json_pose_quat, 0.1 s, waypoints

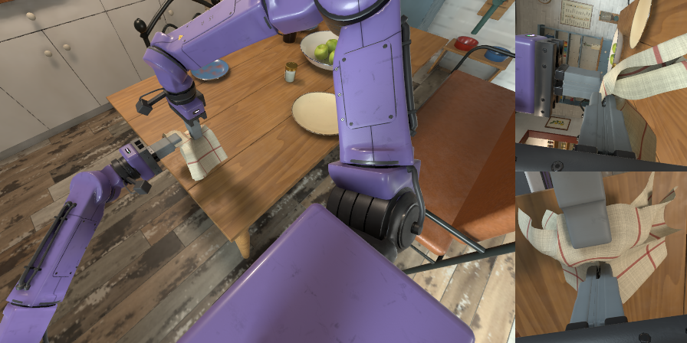R 517 -206 902, 0 0 -100, 100 0 0, 2. L 520 -149 915, 0 -100 0, 0 0 -100, 2. Camera 101 -49 1334, 39 -38 -84, -69 -72 0
{"right": {"position": [0.517, -0.206, 0.902], "rotation": [0.001, 0.707, 0.707, 0.001], "gripper": 0.002}, "left": {"position": [0.520, -0.149, 0.915], "rotation": [0.001, 0.000, -0.707, 0.707], "gripper": 0.002}}

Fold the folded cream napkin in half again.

{"right": {"position": [0.518, -0.205, 0.901], "gripper": 0.004}, "left": {"position": [0.520, -0.147, 0.914], "rotation": [-0.002, -0.002, -0.709, 0.705], "gripper": 0.042}}
